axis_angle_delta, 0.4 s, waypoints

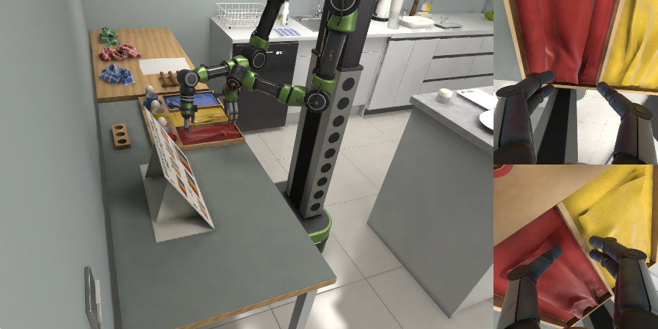R 536 -118 835, -14 -31 -94, -39 -85 34, 40, tips 0 -29 146, 12 28 146, -12 28 147. L 355 -76 885, 0 0 -100, -1 -100 0, 63, tips 0 41 145, 12 -39 147, -12 -40 147. Base. Camera 875 1280 1685, -34 -73 -60, -93 37 8

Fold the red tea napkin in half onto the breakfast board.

right position: -0.1 -0.1 -0.3; rotation: -0.77 0.62 -0.16 0.3; gripper: 4.4; thumb: 0.0 -0.3 0.1; index: 0.0 0.0 0.1; middle: 0.0 0.0 0.0
left position: 0.2 0.2 0.2; rotation: 0.90 0.43 -0.08 0.1; gripper: 6.5; thumb: 0.0 0.1 0.0; index: 0.0 -0.1 0.0; middle: 0.0 -0.1 0.0
base: 0.0 0.0 0.0
